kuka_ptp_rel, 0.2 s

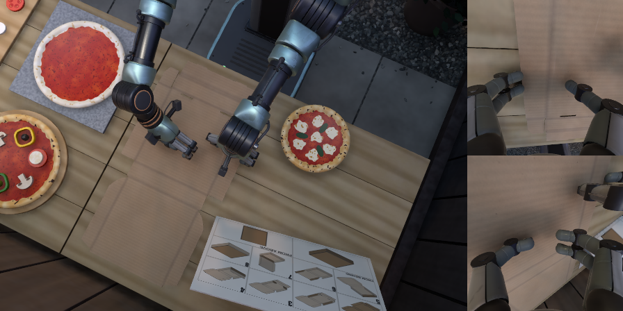R joints 33 -12 42 22 -63 -90, 603 1 23, 18 51 -84, 0 86 52, 30, tips 0 -24 130, 12 23 130, -12 23 130. L joints 26 -11 60 -5 -85 95, 545 117 14, 0 -9 -100, 0 -100 9, 63, tips 0 40 139, 12 -40 140, -12 -40 140. Torso joints 822. Base. Camera 706 207 1086, -14 -7 -99, -44 90 0

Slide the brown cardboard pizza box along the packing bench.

R: PTP_REL {A1 0.04, A2 0.01, A3 -0.07, A4 0.03, A5 0.02, A6 -0.02}
R: GRIP(34.1)
L: PTP_REL {A1 0.19, A2 -0.34, A3 -0.37, A4 -0.30, A5 0.15, A6 0.23}
L: GRIP(61.5)
L: SET_index({index_x 0.0, index_y 0.9, index_z 0.3})
